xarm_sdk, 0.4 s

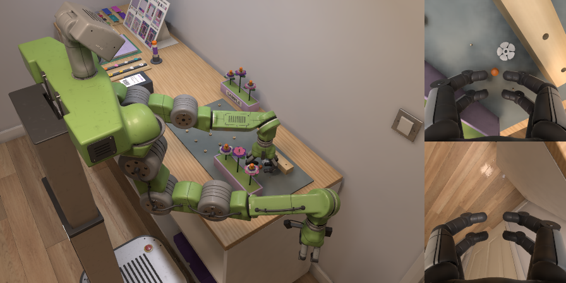R 443 -554 81, 0 0 -100, 72 69 0, 24, tips 19 -20 130, 18 20 131, -18 20 130, -18 -20 130. L 588 -162 27, 0 0 -100, 72 -70 0, 22, tips 19 19 131, 18 -19 131, -18 -19 130, -18 19 131. Base. Camera -178 -898 1180, 42 59 -69, 82 -57 0
right.set_servo_cartesian([443.3, -553.8, 81.0, -179.9, 0.1, 133.9])
right.set_gripper_position(159)
right.move_thumb(18.6, -19.9, 130.3)
right.move_index(18.4, 19.8, 130.7)
right.move_middle(-18.4, 19.9, 130.3)
right.move_ring(-18.4, -20.1, 130.4)
left.set_servo_cartesian([588.3, -161.8, 27.3, -179.7, 0.0, 45.7])
left.set_gripper_position(150)
left.move_thumb(18.5, 19.0, 130.8)
left.move_index(18.4, -19.3, 130.6)
left.move_middle(-18.4, -19.1, 130.4)
left.move_ring(-18.4, 19.1, 130.7)
base.move(0.0, 0.0, 0.0)

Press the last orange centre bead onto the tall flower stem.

right.set_servo_cartesian([443.4, -553.9, 80.8, -179.9, 0.0, 133.9])
right.set_gripper_position(160)
right.move_thumb(18.6, -19.4, 130.3)
right.move_index(18.4, 19.1, 130.7)
right.move_middle(-18.4, 20.0, 130.3)
right.move_ring(-18.4, -20.2, 130.3)
left.set_servo_cartesian([586.8, -162.7, 21.0, -179.8, 0.0, 45.7])
left.move_thumb(18.5, 19.1, 131.0)
left.move_index(18.4, -19.0, 130.8)
left.move_middle(-18.4, -19.4, 130.6)
left.move_ring(-18.4, 19.3, 130.8)
base.move(0.2, 0.1, 0.0)
